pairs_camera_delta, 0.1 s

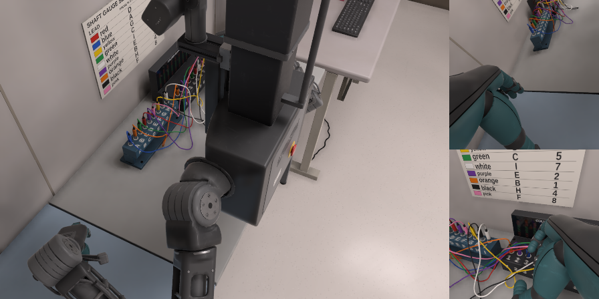R -20 -341 1529, -24 94 25, -93 -30 21, 30, tips 15 16 108, 16 78 108, 6 43 74, -10 40 66. L -334 256 980, -3 65 76, 24 74 -63, 96, tips 15 12 123, 21 -106 124, 4 -106 125, -13 -107 122. Base. Camera 1148, 3 -65 -76

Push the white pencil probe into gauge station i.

R: position x=+33 y=-21 z=+18 rotation rx=-1.2 ry=+1.5 rz=+1.9 grip=+2 thumb thumb_x=+0 thumb_y=-2 thumb_z=+2 index index_x=+0 index_y=+2 index_z=+2 middle middle_x=+0 middle_y=-1 middle_z=+0 ring ring_x=+0 ring_y=+0 ring_z=+0 | L: position x=+0 y=+0 z=+0 rotation rx=-0.1 ry=+0.0 rz=+0.0 | base forward=+0 left=+0 turn_left=+0.0
